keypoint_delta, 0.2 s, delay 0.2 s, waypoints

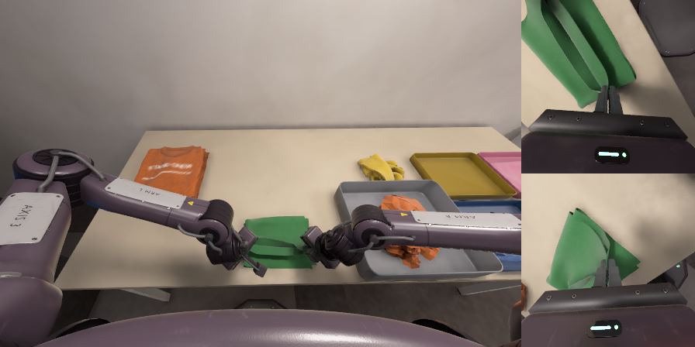R 154 628 204, -17 94 29, 64 33 -69, 3. L -46 628 202, 17 94 29, -64 33 -69, 2. Base. Head 0 50. Camera 681, 0 77 64, 100 0 0

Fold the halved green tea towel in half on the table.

R490511487514504495510500501 L507514486488500501484504495 B500500500 E498500
